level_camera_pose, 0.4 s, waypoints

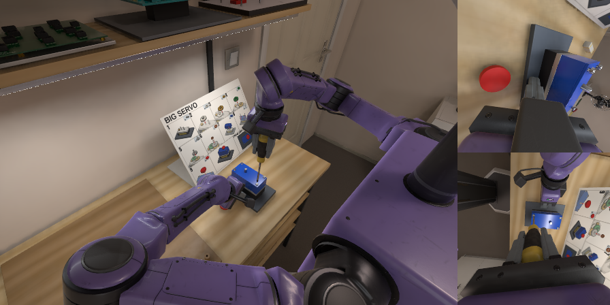R 100 414 456, 0 100 0, -90 0 44, 30. L 48 634 459, 42 77 47, 52 -63 57, 0. Base. Camera 1523, 0 68 73, 100 -1 0
R525604364500600500410500544030 L512658365542577547552437557000 B500500500

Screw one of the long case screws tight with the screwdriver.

R525604364500600500403500525020 L512659365542578547552437558000
